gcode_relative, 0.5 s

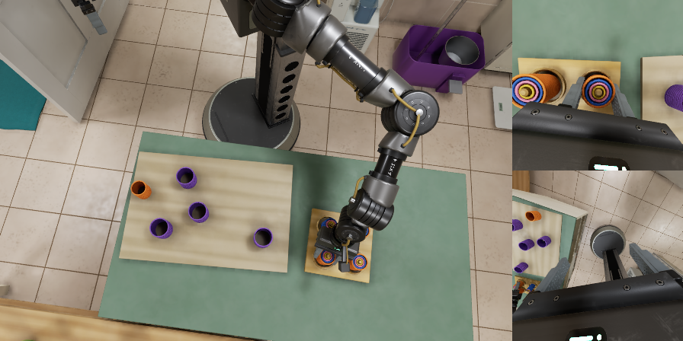R 453 60 428, 0 0 -100, 0 -100 0, 110. L 129 811 54, 28 27 -92, 71 -70 0, 47. Camera 363 748 1101, -14 -25 -96, -91 41 3

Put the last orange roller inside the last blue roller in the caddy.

T2 G91 G1 X-0.3 Y-0.3 Z12.5 A0.0 B0.0 C0.0 S58.8
